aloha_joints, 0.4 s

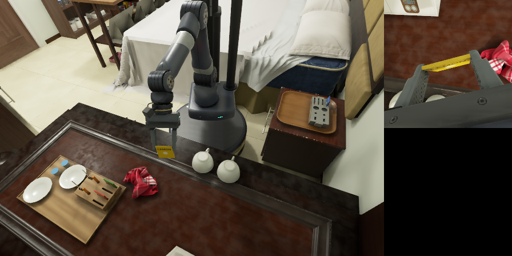R joints 16 22 77 12 48 -22, 606 -122 426, 57 0 -82, 0 -100 1, 59. Torso joints 165. Base. Camera 1010 52 996, -65 -11 -75, -8 99 -8
[0.282, 0.380, 1.343, 0.212, 0.836, -0.379, 0.54, 0.165, 0.000, 0.000, 0.000]

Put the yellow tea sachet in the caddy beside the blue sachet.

[0.082, 0.196, 1.454, 0.158, 0.899, -0.285, 0.50, 0.165, 0.000, 0.000, 0.000]
